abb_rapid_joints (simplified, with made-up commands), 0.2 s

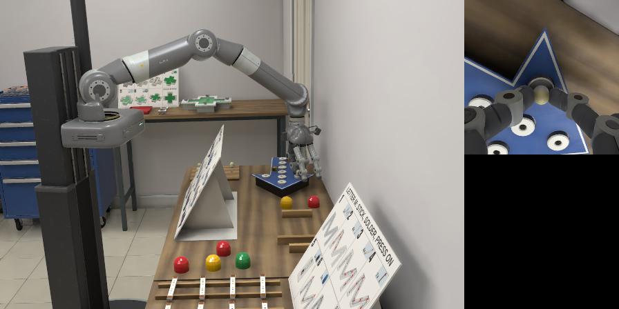R joints -29 66 -13 62 -6 62 55, 719 258 73, 3 -4 -100, 57 -82 5, 13, tips 0 -19 175, 30 95 176, 0 17 178, -30 95 176. Torso joints 861. Base. Camera 873 -1678 700, -20 94 -28, 98 20 -3
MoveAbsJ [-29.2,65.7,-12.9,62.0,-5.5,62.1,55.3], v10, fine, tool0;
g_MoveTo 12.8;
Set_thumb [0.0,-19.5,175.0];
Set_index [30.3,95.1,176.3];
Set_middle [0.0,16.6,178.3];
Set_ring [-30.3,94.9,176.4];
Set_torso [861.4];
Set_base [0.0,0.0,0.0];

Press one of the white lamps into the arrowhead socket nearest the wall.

MoveAbsJ [-29.2,65.6,-12.9,62.0,-5.6,62.1,55.4], v10, fine, tool0;
g_MoveTo 15.5;
Set_thumb [0.0,-22.1,175.0];
Set_index [30.3,95.0,176.4];
Set_middle [0.0,18.1,178.4];
Set_ring [-30.3,94.8,176.4];
Set_base [-0.1,0.0,0.0];
